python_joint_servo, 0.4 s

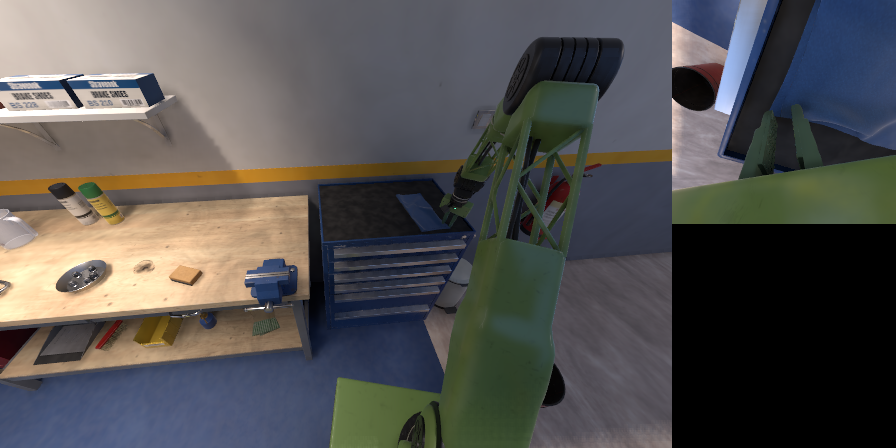R joints 14 44 104 3 32 18, 839 -187 970, 2 2 -100, 57 82 3, 20. Torso joints 724. Base. Head 8 42. Camera 23 206 1652, 74 10 -67, 14 -99 0
arm.servo_j([0.244, 0.759, 1.809, 0.055, 0.558, 0.313])
arm.gripper.move(0.020)
torso.move(0.724)
base.move(0.000, 0.000, 0.000)
head.move(0.138, 0.732)

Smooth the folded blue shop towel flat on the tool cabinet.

arm.servo_j([0.248, 0.763, 1.814, 0.080, 0.545, 0.282])
head.move(0.140, 0.733)
